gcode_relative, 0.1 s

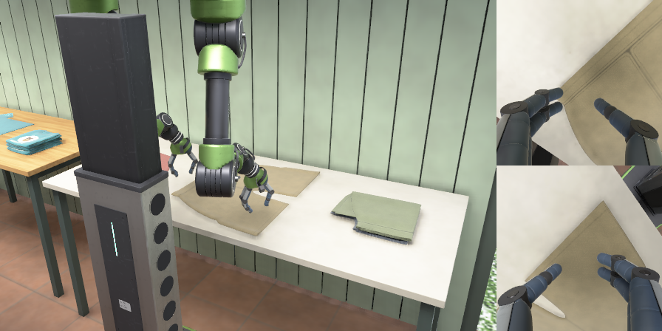R 343 -192 79, 12 0 -99, -76 65 -10, 52, tips 0 -34 145, 12 34 147, -12 34 147. L 443 219 94, 3 0 -100, 66 -75 2, 45, tips 0 30 145, 12 -32 146, -12 -32 146. Base. Camera -938 -867 856, 80 45 -39, 48 -88 -2

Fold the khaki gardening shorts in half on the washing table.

T1 G91 G1 X-9.6 Y-4.2 Z-1.3 A-0.1 B1.3 C3.4 S45.0
T1 M100 (thumb) 0.0 3.9 -0.1
T2 G91 G1 X-7.4 Y-0.4 Z-3.9 A-0.1 B0.3 C3.5 S44.6
T2 M100 (thumb) 0.0 8.6 1.5
T2 M100 (index) 0.0 -3.7 0.8
T2 M100 (middle) 0.0 -3.8 0.8
